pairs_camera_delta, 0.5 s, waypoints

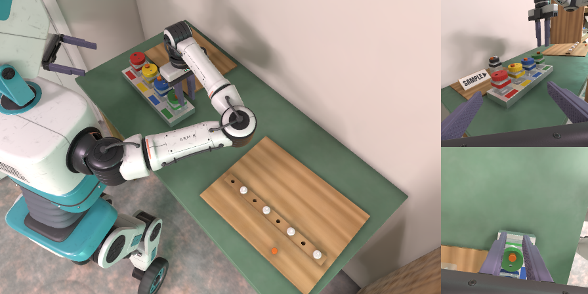R -113 -160 1124, 0 53 85, -77 54 -34, 31. L -488 -323 1246, 97 19 12, -10 84 -53, 128. Base. Camera 996, 0 -54 -84

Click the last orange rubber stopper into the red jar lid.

R: position x=+74 y=+105 z=-54 rotation rx=-0.5 ry=+0.0 rz=+0.0 grip=+3 | L: position x=+0 y=+0 z=+0 rotation rx=+0.0 ry=-0.1 rz=+0.0 | base forward=+0 left=+0 turn_left=+0.0
